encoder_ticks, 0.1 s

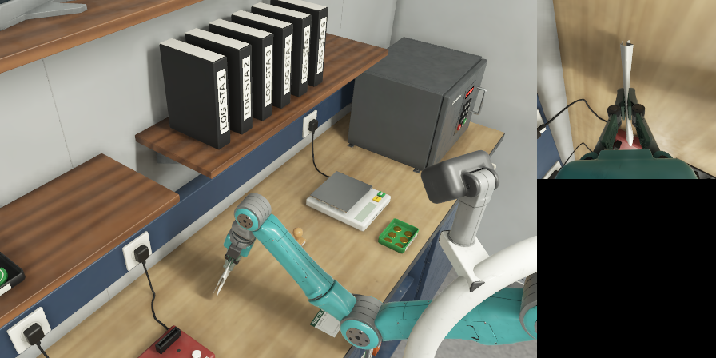R joints -54 47 85 0 -113 81, 743 610 999, 18 26 -95, -43 -85 -32, 2. Camera -235 647 2029, 79 -12 -60, -14 -99 1
1434,2587,3010,2051,762,2975,2

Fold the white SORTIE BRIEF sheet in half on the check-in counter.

1434,2583,3028,2054,765,2979,0
